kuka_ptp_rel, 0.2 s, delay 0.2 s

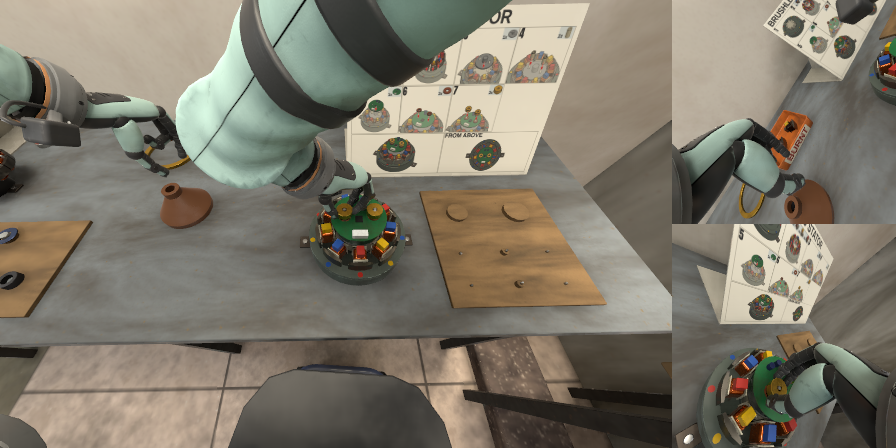R joints 162 18 -121 103 154 -91 173, 427 11 947, 0 1 -100, 48 -88 0, 18, tips 12 24 105, 20 54 105, 5 55 105. L joints 122 106 -87 132 112 -74 61, 465 273 1001, 0 0 -100, -96 26 0, 16, tips 13 -19 104, 13 -59 105, 6 -36 62. Torso joints 138. Base. Head 3 41. Camera 214 7 1231, 54 4 -84, 6 -100 -1

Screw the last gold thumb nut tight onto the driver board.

R: PTP_REL {A1 -0.51, A2 2.38, A3 1.91, A4 3.58, A5 -6.73, A6 2.35, A7 -3.55}
R: GRIP(22.5)
R: SET_thumb({thumb_x 0.3, thumb_y -1.6, thumb_z 0.2})
R: SET_index({index_x -0.1, index_y 1.7, index_z 0.2})
R: SET_middle({middle_x 0.0, middle_y 1.6, middle_z 0.2})
L: PTP_REL {A1 0.03, A2 -0.01, A3 0.02, A4 0.04, A5 0.01, A6 -0.04, A7 0.07}
L: GRIP(16.2)
